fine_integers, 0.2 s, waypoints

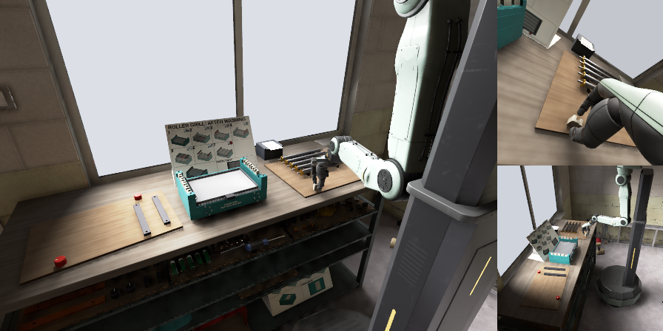R 465 -89 40, 0 0 -100, 97 -25 0, 16, tips 20 31 148, 20 81 150, 8 52 90, -13 49 80. Base. Camera -350 574 633, 83 -34 -44, -38 -92 -1
46536,-8933,4024,-24810,-19259,-47,1633,1976,3112,14834,2025,8126,15024,761,5182,8956,-1329,4868,7958,0,0,0

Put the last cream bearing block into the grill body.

46531,-8946,4020,-24817,-19266,-52,1282,1876,3412,14834,2025,7726,15024,746,5214,8931,-1327,4868,7968,0,1,2
